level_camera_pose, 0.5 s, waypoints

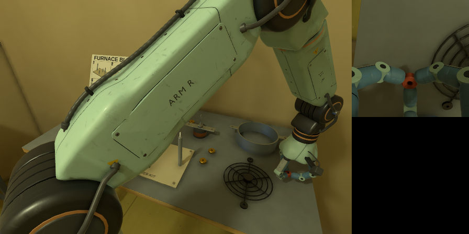R 345 484 432, 0 100 1, -84 -1 54, 14, tips 0 -16 132, 13 7 132, -13 7 132. Base. Camera 526, 0 53 85, 100 0 0
R586621358500600501416499554014t500500500i500500500m500500500 B500500500

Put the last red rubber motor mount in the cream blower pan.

R543603365499600500414500551000t500503499i495497497m505498498
